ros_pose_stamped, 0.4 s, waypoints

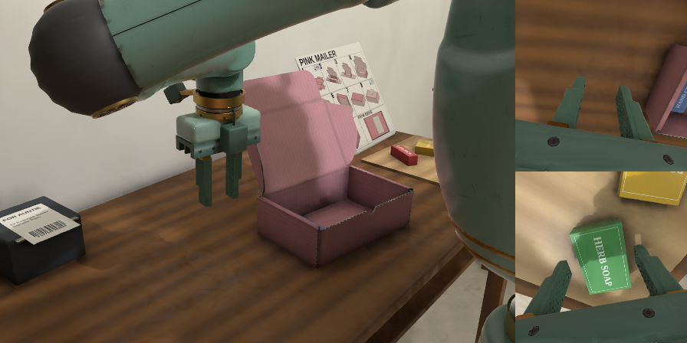R 462 -356 41, 0 0 -100, 85 -53 0, 72. L 335 326 135, 4 2 -100, 17 -99 -1, 36. Base. Camera -317 619 463, 81 -44 -38, -48 -88 0
right_pose: {position: {x: 0.4617, y: -0.3562, z: 0.0415}, orientation: {x: -0.876, y: -0.483, z: -0.002, w: 0.002}}
right_gripper: {position: 0.0723}
left_pose: {position: {x: 0.3353, y: 0.3255, z: 0.1352}, orientation: {x: -0.996, y: -0.084, z: -0.022, w: 0.006}}
left_gripper: {position: 0.0359}
base: {forward: 0.0000, left: 0.0000, turn_left: 0.000}

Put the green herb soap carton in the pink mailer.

right_pose: {position: {x: 0.4617, y: -0.3568, z: 0.0285}, orientation: {x: -0.876, y: -0.482, z: -0.002, w: 0.002}}
left_pose: {position: {x: 0.3353, y: 0.3256, z: 0.1352}, orientation: {x: -0.996, y: -0.084, z: -0.022, w: 0.006}}
